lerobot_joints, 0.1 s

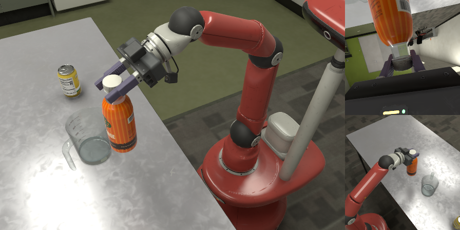R joints -10 -5 -3 69 1 48 -1, 564 59 1096, 92 12 -38, -12 99 0, 40. Torso joints 180. Camera 668 559 1540, -32 -61 -73, -89 46 0
{"j1.pos": -9.8, "j2.pos": -5.1, "j3.pos": -3.3, "j4.pos": 69.3, "j5.pos": 0.7, "j6.pos": 47.9, "j7.pos": -0.8, "grip.pos": 36, "t1.pos": 180.0}

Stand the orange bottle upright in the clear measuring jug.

{"j1.pos": -6.8, "j2.pos": -1.9, "j3.pos": -6.0, "j4.pos": 66.0, "j5.pos": 0.0, "j6.pos": 47.8, "j7.pos": -0.3, "grip.pos": 25, "t1.pos": 180.2}
